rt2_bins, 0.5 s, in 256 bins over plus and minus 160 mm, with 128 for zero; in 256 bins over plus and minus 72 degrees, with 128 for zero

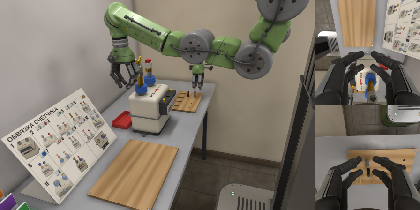R 422 -424 792, 0 1 -100, -1 100 1, 24, tips 18 -20 147, 18 20 146, -18 20 147, -18 -20 146. L 593 152 1031, 0 1 -100, 100 -1 0, 15, tips 19 15 147, 18 -15 146, -18 -15 146, -18 15 147. Base. Camera 147 891 1370, 35 -81 -46, -93 -36 -7

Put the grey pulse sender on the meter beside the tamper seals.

0 128 126 121 128 128 128 205 128 128 128 128 128 128 128 128 128 128 128 128 128 128 128 128 128 128 225 128 128 128 128 128 128 128 128 128 128 128 128 128 128 128
